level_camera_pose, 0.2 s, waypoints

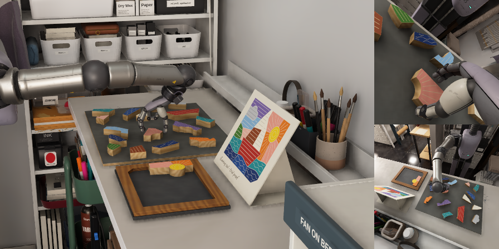R -105 636 1834, 0 100 0, -98 0 20, 59, tips 12 3 105, 20 75 106, 5 75 106, -8 34 55. Base. Camera 675, 0 32 95, 100 0 0
R474659709500600500402500520059t500500500i500500500m500500500r500500500 B500500500

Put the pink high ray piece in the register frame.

R474661709500600500402500520059
